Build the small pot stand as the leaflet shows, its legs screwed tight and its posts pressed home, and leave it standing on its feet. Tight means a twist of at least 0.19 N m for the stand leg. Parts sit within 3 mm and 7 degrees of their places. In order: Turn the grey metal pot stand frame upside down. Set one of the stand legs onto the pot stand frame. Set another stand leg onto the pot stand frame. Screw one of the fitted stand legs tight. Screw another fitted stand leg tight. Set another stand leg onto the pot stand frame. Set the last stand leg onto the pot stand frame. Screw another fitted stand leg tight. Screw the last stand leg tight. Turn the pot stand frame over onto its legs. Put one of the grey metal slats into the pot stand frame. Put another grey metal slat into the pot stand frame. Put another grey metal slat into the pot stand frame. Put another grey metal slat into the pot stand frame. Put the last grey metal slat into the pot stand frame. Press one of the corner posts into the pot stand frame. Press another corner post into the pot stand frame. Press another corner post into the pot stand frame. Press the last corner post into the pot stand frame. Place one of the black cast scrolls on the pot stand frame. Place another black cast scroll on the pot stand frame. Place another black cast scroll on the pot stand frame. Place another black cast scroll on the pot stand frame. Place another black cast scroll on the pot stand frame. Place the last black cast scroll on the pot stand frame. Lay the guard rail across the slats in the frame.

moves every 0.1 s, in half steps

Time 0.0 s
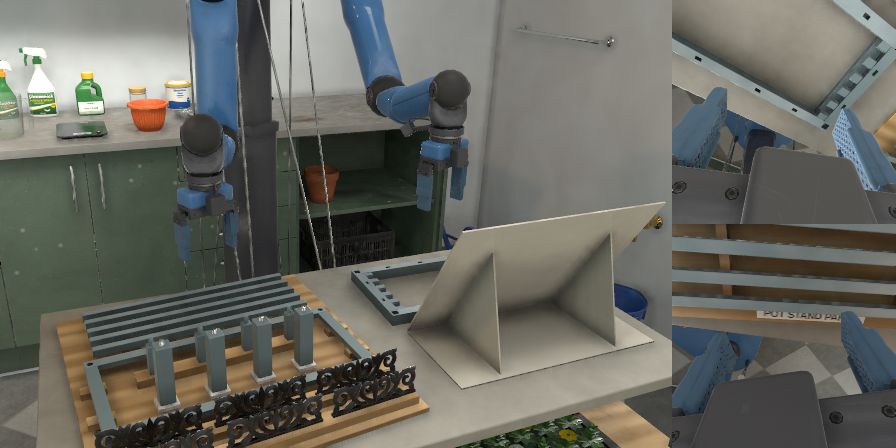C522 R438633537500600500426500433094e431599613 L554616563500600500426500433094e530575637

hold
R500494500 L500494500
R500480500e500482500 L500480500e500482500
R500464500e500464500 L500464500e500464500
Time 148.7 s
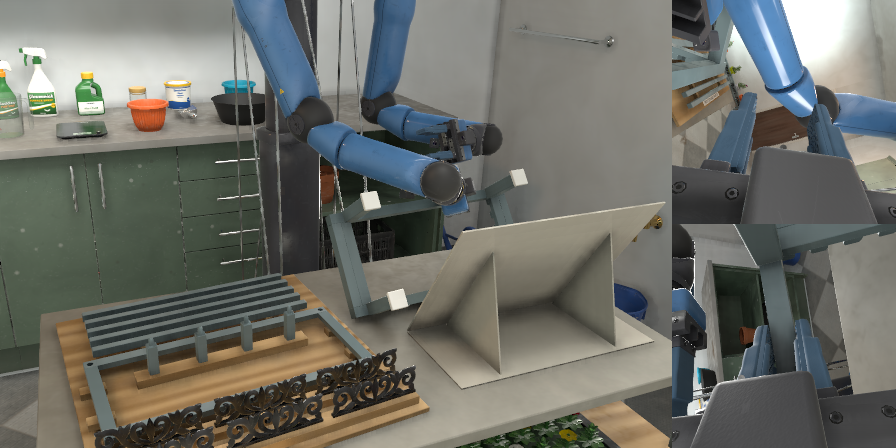C522 R568620586534541585521584451021e486577583 L547595592428486432480410539046e526588680

R498484481513504510500 L482608481484462531500
R497492490 L488604473486460524500
R497496497499504506500 L499592464491460518500
L503566466495470509500
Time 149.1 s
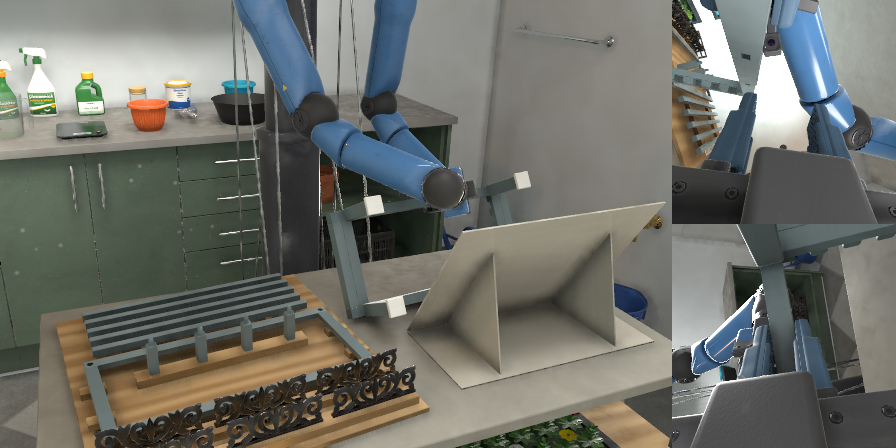C522 R568618583533535587519588457021e488575580 L544615587452467419486411544046e529589682

L502538475498480504500
L501514486
R498500501 L499502496500498500500
hold
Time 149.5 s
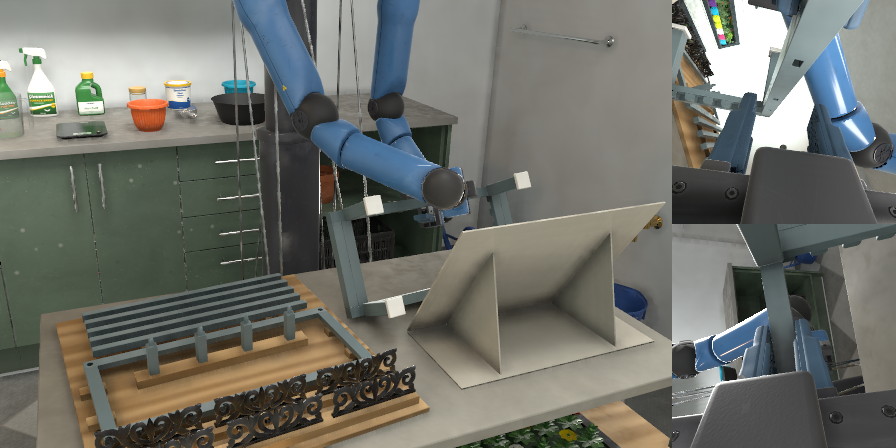C522 R568618583533535587519588457021e488575580 L545623582463464414483412544046e532589680

R498500501498502507500
hold
hold
hold
hold
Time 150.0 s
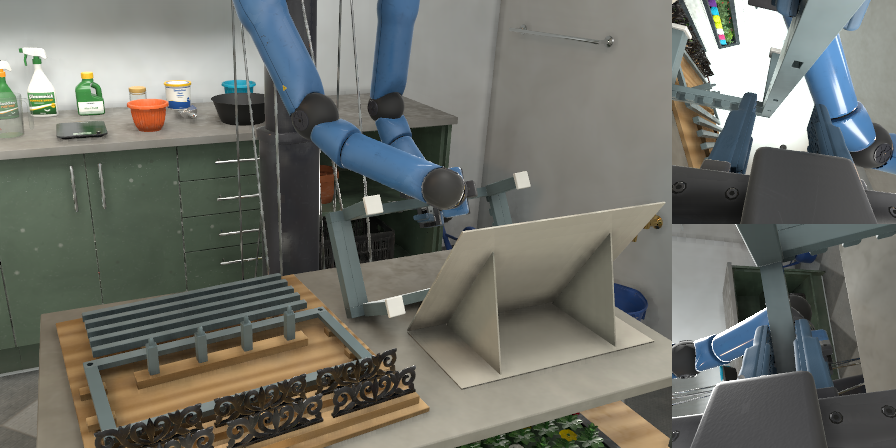C522 R568618583533536587519588457021e488575580 L545623582463464414483412544046e532589680

L500496503
hold
hold
hold
L495496491499500498500
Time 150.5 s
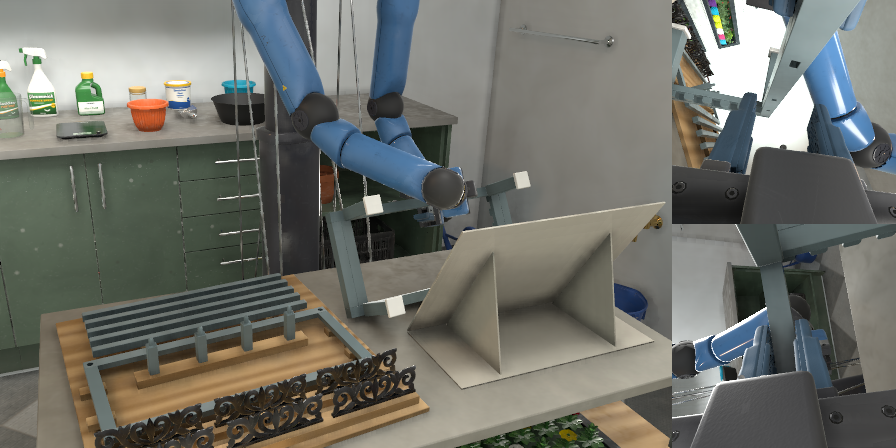C522 R568618583533536587519588457021e488575580 L545622582463464414483412544046e532589680

L489492480500500497500
L481488471502498496500
L479486468502498496460
L484488474500500497460
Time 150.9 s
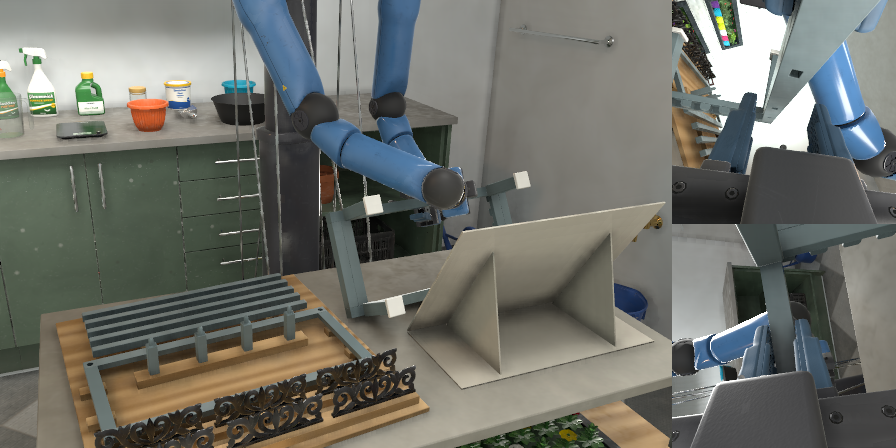C522 R568618583533536587519588457021e488575580 L542620576463466414481412543046e533589681

L492490484500500500460
L496494493500500500460
L499498498500500500470
hold
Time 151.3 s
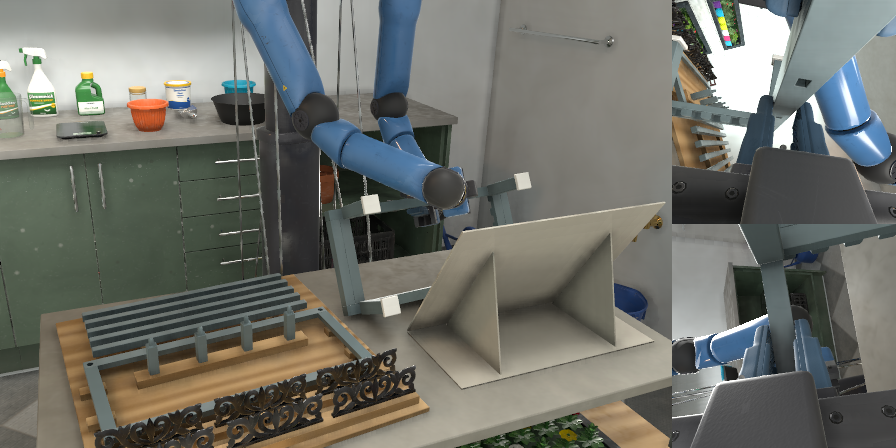C522 R568618583533535588519588457020e488575580 L541620573463466413480412542020e534589681

hold
hold
hold
R498496501500500500500
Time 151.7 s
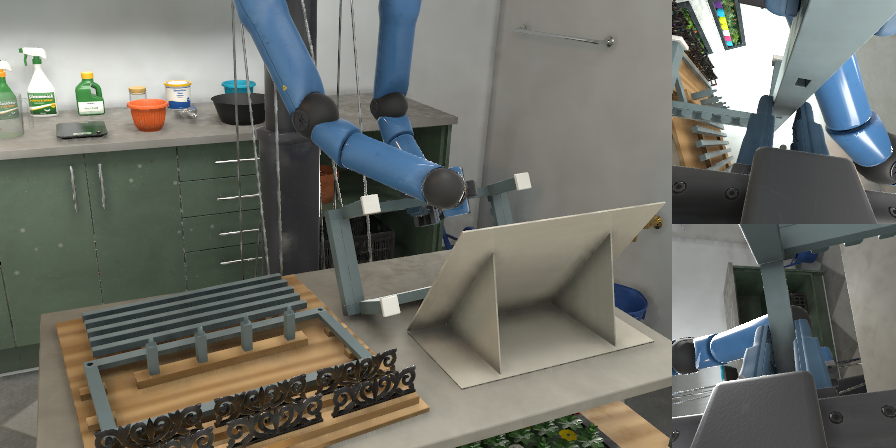C522 R568618583533535588519588457020e488575580 L541620574463467413480412542020e534589681

hold
hold
hold
R498496501500500500500
hold
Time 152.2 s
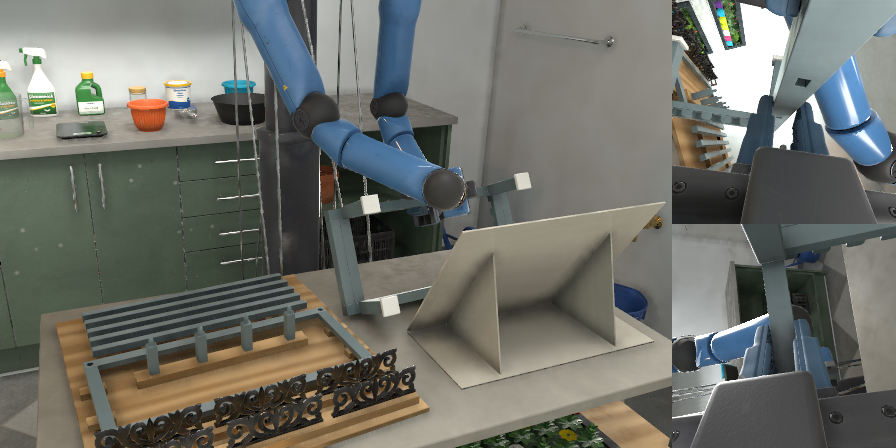C522 R568617583533534588520589458020e489575579 L541620573463467413480411542020e534589681

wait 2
R498496501498500501526
R498502501497502505500
R501504502495504509500
hold
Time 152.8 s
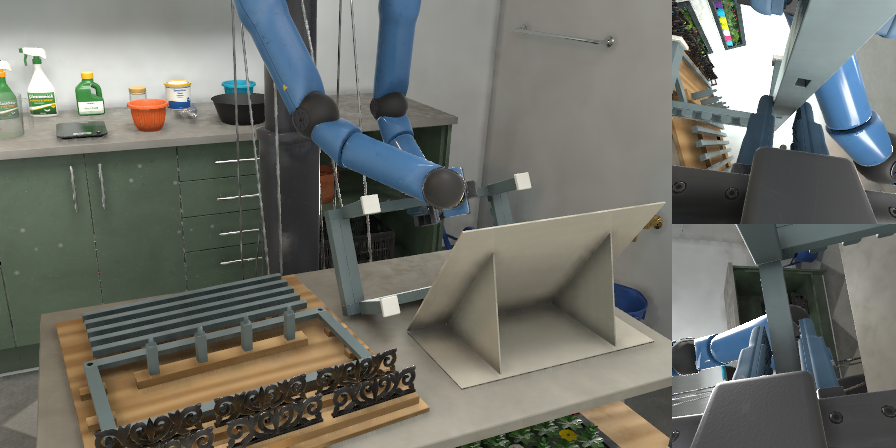C522 R568618583533536587517589457034e489575580 L541620573463467413480411542020e534589681

R501502502497502503500
R498500501
R497498497
R493494485
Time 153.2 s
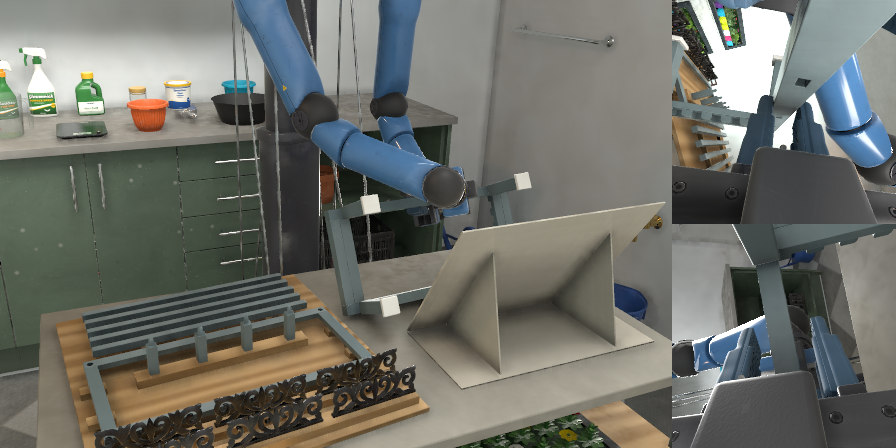C522 R568618582533537587516588456046e488575580 L541620573463467413480411542020e534589681

R487486469498500501500
R481480448497504503500
R473476429494508505478
R463474411487518513500 L498492504501500504500
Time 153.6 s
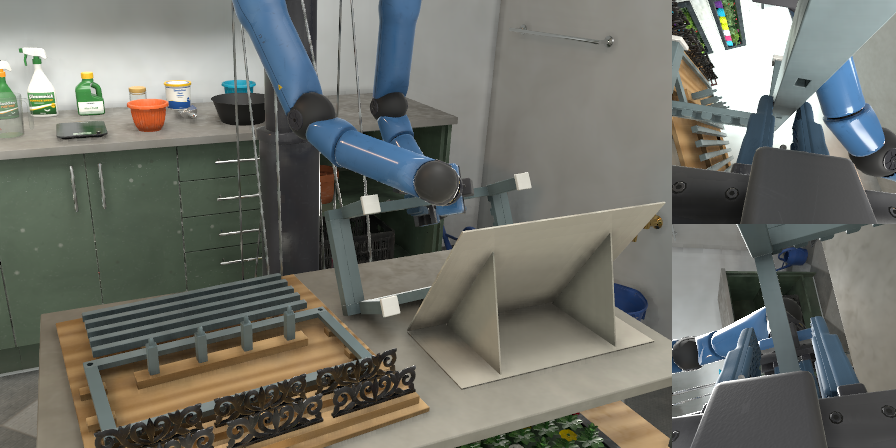C522 R563613569536542583511587452046e487574576 L541619573463467413480411542020e534589681

R456474399481530521500 L499486506508500509500
R445474398479538525500 L497478513519500513500
R433476402480544527500 L496472517527498517500
R420480413483548527500 L492474519534498519500
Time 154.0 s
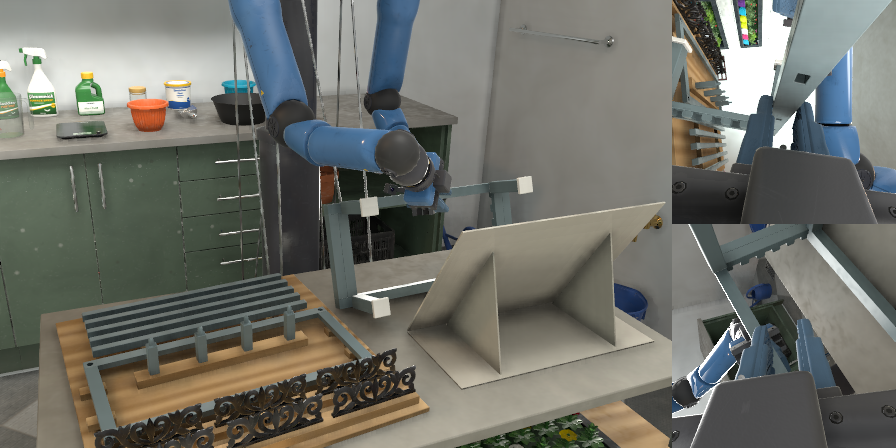C522 R550608545549561562478578441024e477578574 L541616575467480408489404525020e530587689

R412486422488550526500 L491474520535498518500
R406496430492548525500 L491472520537498516500
R400506435496548524500 L492466519537498516500
R394514437501548523500 L494460515537498516500
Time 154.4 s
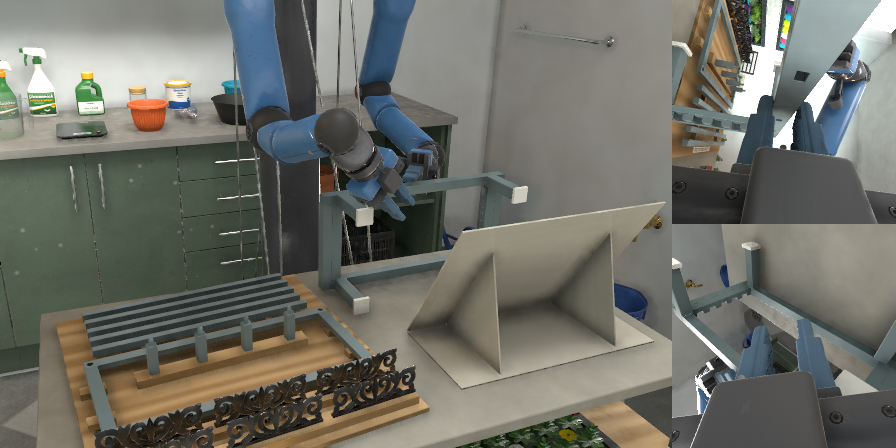C522 R529608530556574539443568453024e465582577 L539611579468505405502400494020e524583701

R389518441505548522500 L496458514535498515500
R386520449507546521500 L494454515537498516500
R383524459507546521500 L493460516537498516500
R381528466508546519500 L493470516534500516500
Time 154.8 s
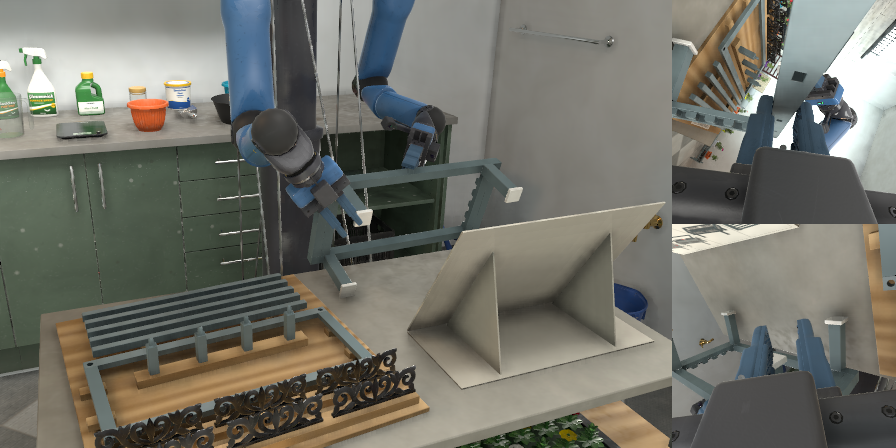C522 R503613518555581523421559481024e456585581 L537604582468529410514408465020e522580707

R381534471510546518500 L493478514534500516500
R380540477511544520500 L497486505535500515500
R380546480511544520500 L502496496538500515500
R381548484511544520500 L512508474538502515500
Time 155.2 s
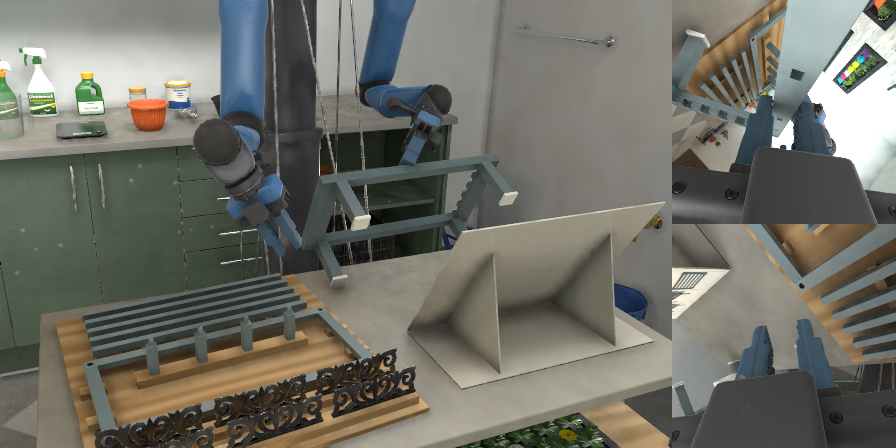C522 R477621513549586511413548514024e450586584 L537602582463548420525423442021e525582703

R380550487512544518500 L520520452541502515500
R380552487511544520500 L526538434545500517500
R380550487511542520500 L530558426546502519500
R381550491509542521500 L529578425549502519500
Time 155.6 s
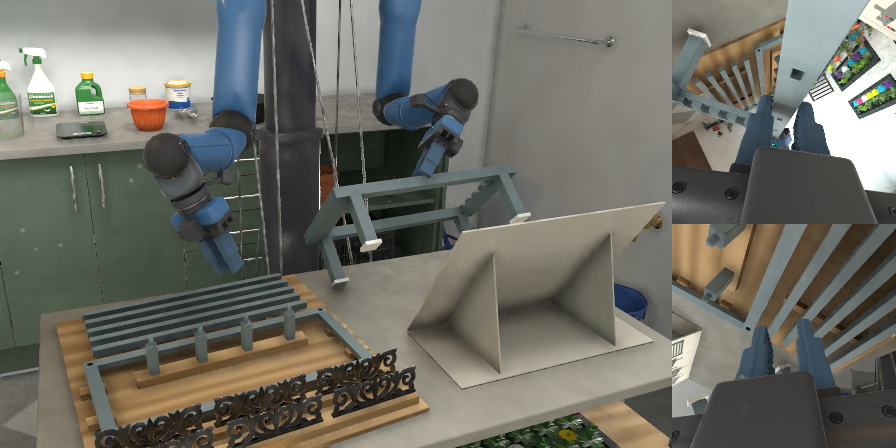C522 R450632511540592504418534546024e444586586 L545604566457561433533442426021e536589678

R381548497509540524500 L522594430555502520500
R380544503509540524500 L510616440559504519500
R379540507508540525500 L504608458561506520500
R376538516506538526500 L500590474551504521500
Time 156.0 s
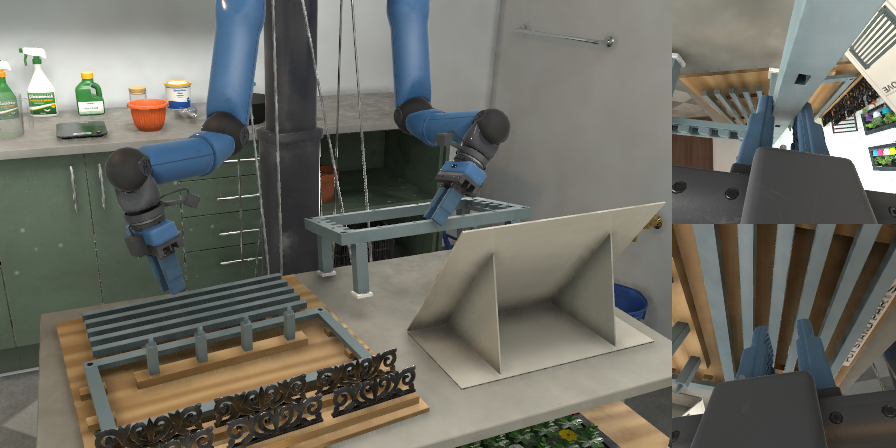C522 R423642512523597500432516572024e440587586 L550623552447575461538479410020e547589652

R376530522504536527500 L518530456526502510500
R380526521504534527500 L514532470520500509500
R392522519503530526500 L510536474516500507500
R419516515502520522500 L508528481512500505500
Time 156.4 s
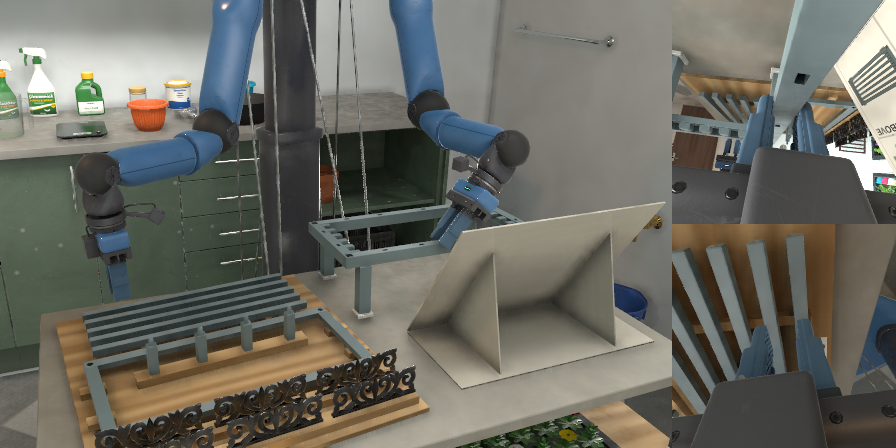C522 R398647516505600499450503586024e435586586 L552631545441576474538498408020e555582635

R448512509501512514500 L505520488507498502526
R474506506501506507500 L502510496
L501510502
hold
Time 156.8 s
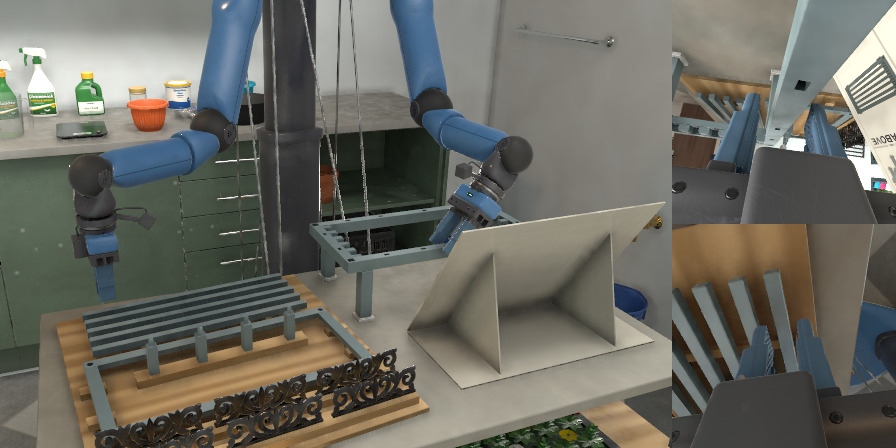C522 R393648517500600500453500588024e434585586 L553633544441577475539499408046e556581632

hold
hold
hold
hold
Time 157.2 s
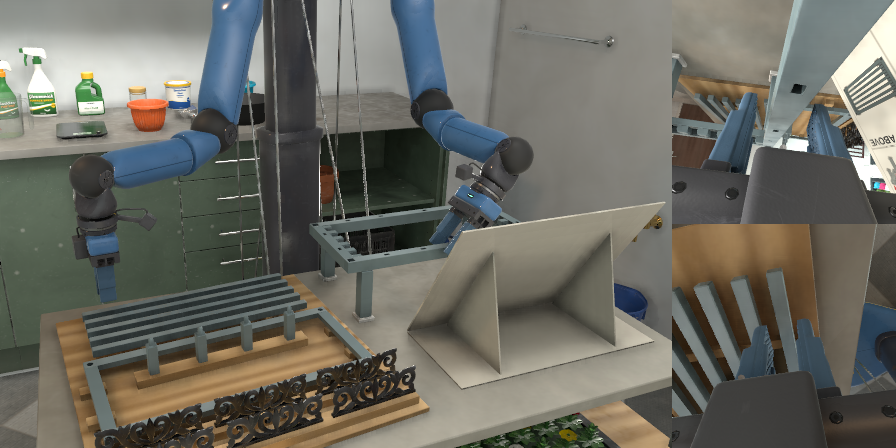C522 R394648517500600500453500588024e434585586 L553633544441577474539499408046e556581632

hold
hold
L500502500
hold
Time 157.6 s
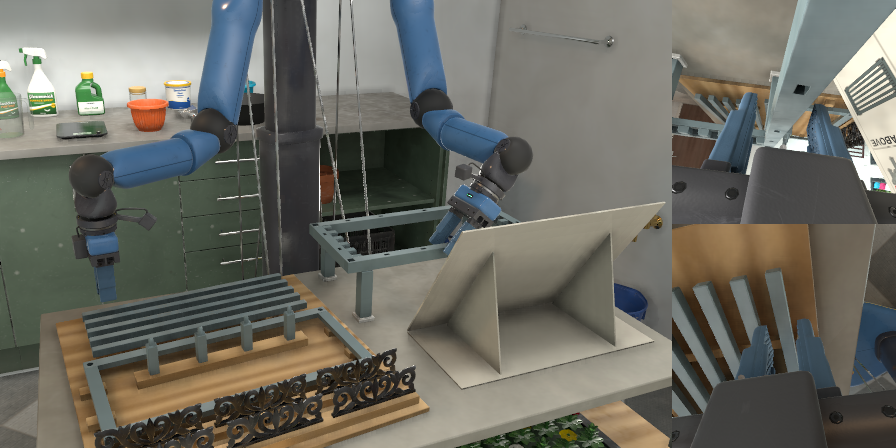C522 R394648517500600500453500588024e434585586 L553633544441577474539499408046e556581632

hold
L500500500
hold
hold
R500510500 L508488504
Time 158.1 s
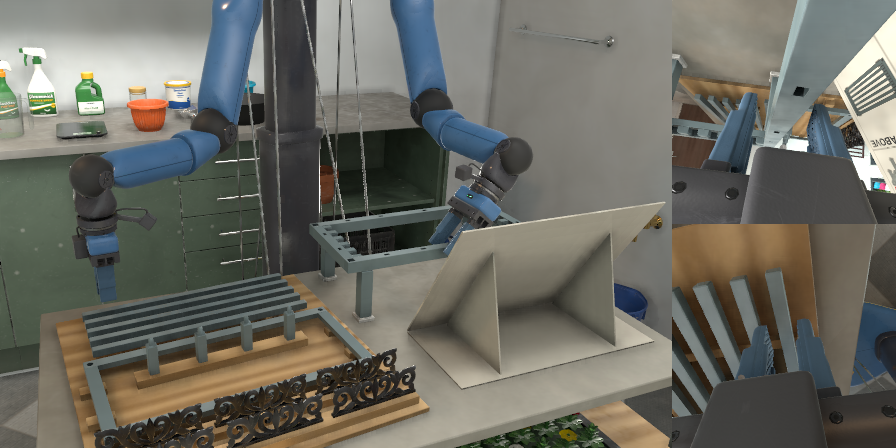C522 R394648517500600500453500588024e434585586 L553634544441577474539499408046e556581632

R500522500 L518474509
R500530500 L529460513
R500534500500500500476 L535452515
R500528500 L531458513
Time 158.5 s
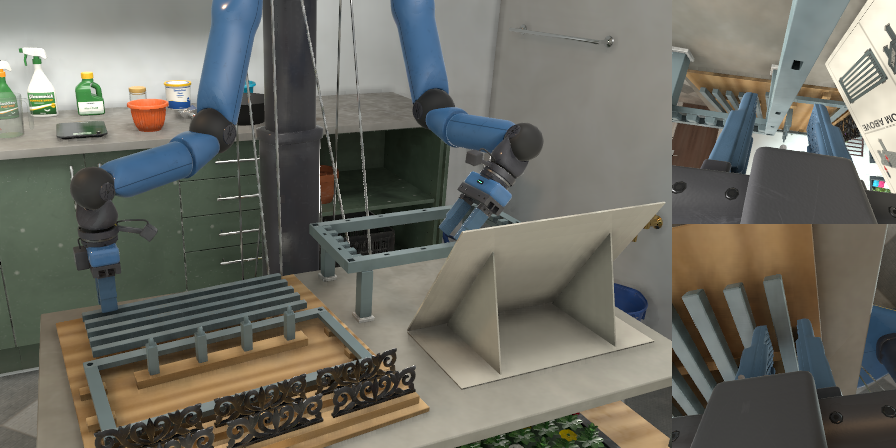C522 R394655517500600500453500588024e434585585 L559625546441577474539499408046e558581633

R500518500 L520472509
R500510500 L511486504
hold
hold
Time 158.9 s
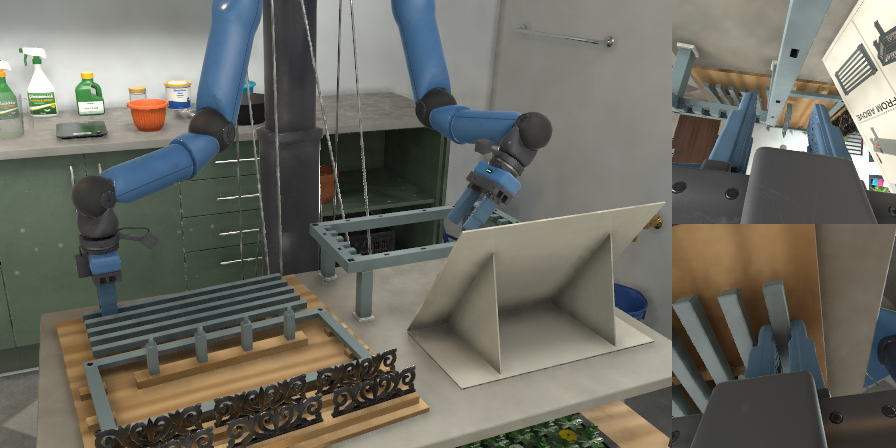C522 R394657517500600500453500588014e434585585 L562622548441577474539499408046e559581633

R500500500
hold
hold
R500492500 L507496512499500493540
R501482502 L517492530500498484540
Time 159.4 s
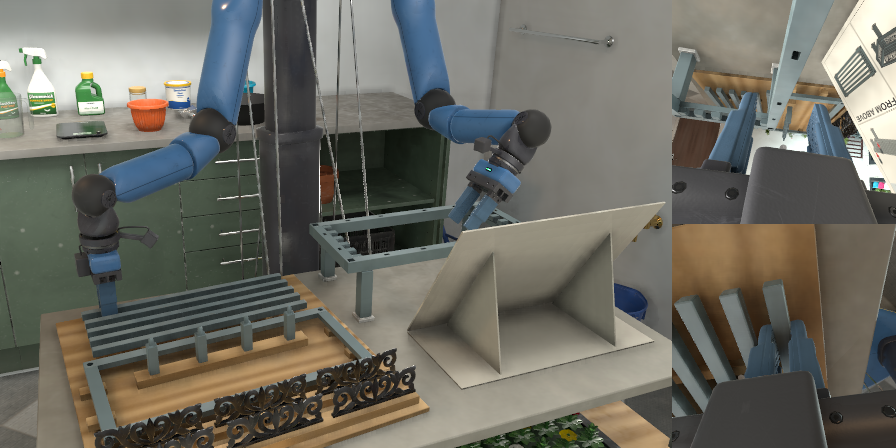C522 R394657517499600500453500588013e434585585 L562621548443578474539498408046e558581634

R507470502502502496500 L528486552503496472540
R518460503504502492500 L536480572503496459540
R542450507506502485500 L544478588503494451527
R569446511508504481500 L549476600502494446500
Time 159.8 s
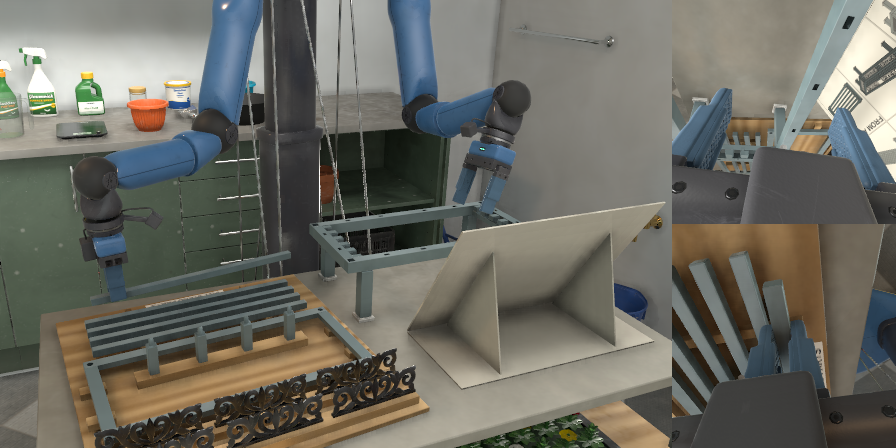C522 R400647518507600502455501589013e435586586 L571617566474593474540486409086e552586646

R590446509508504481500 L549472600504494445500
R603446506506504485500 L545472592505494449500
R610452505504504489500 L534478570502496462500
R613458505501502494500 L522486546502496475500
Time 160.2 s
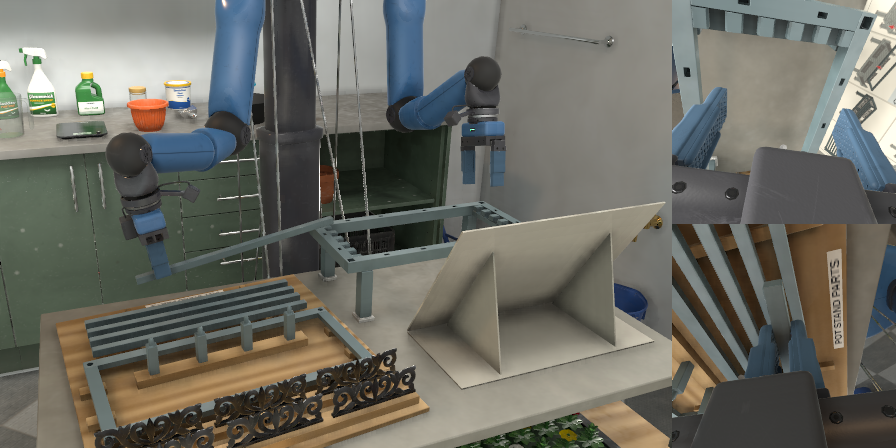C522 R423636519515599505458502591013e441587590 L580611584506597475537474411094e544590661

R613462505497502497500 L513494523503498487500
R613462508499504498500
R615466511497504500500
R618470514496502501500
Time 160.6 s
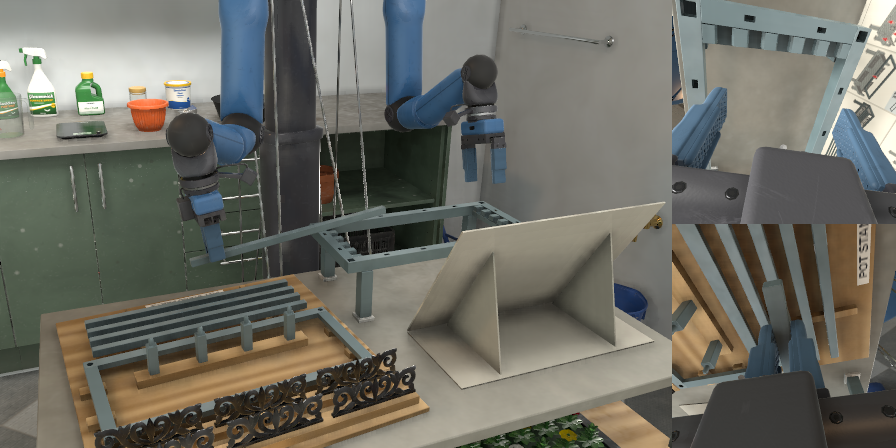C522 R448628521514599501461504592013e447589597 L581611585510597476537474411094e543590663

R618472517494502499500
R617474520494504499500
R617482523
R617488526499502498500
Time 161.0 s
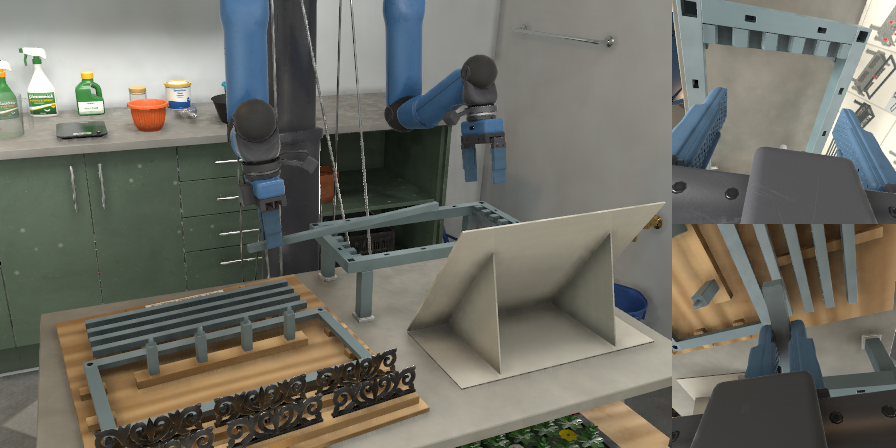C522 R474623526511599497463507593013e451590601 L581611586510597476537474411094e543590663

R617492526499502498500
R615496527500500500500
R617500528501500502500
R615504527504498502500
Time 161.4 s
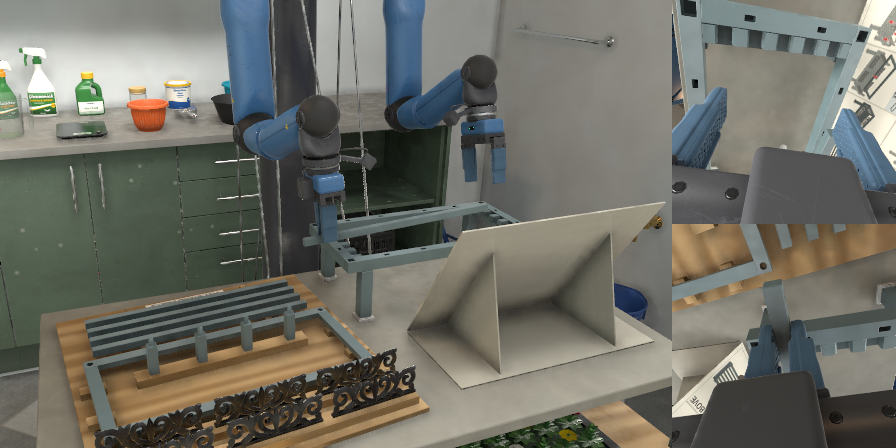C522 R500623532508600497464506593013e455589600 L581611586510597476537474411094e543590663

R608508530507498505500
R597510529507498505500
R573510523505498503500
R547512516504498502500
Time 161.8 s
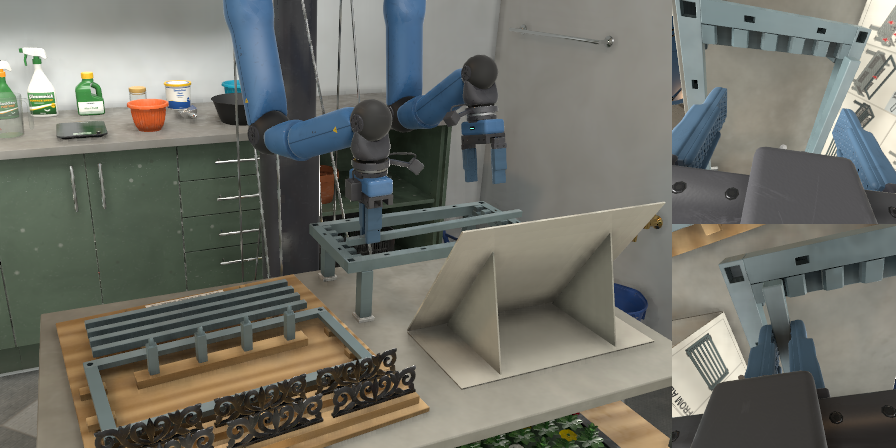C522 R517625537503600501463501593013e464588595 L581611586510597476537474411094e543590663

R523510509
R508506504
R501504502
hold
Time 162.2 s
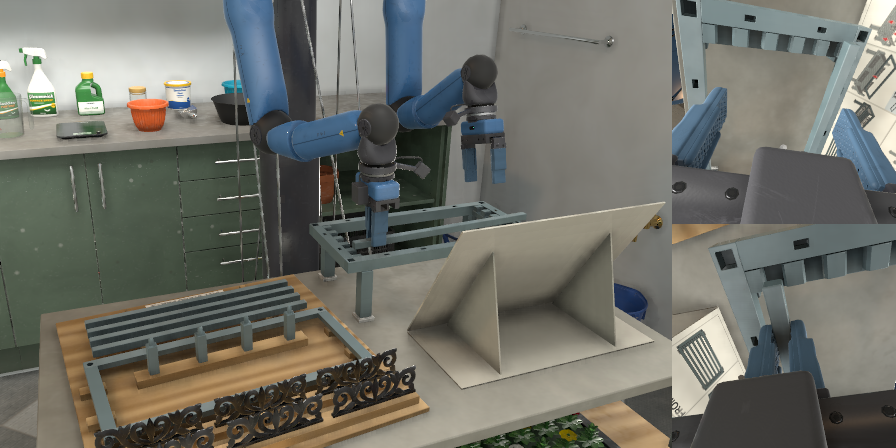C522 R520627538502600501462500593013e465587594 L581611586510597476537474411094e543590663

R500498500500500497500
hold
hold
R498500501502500496500
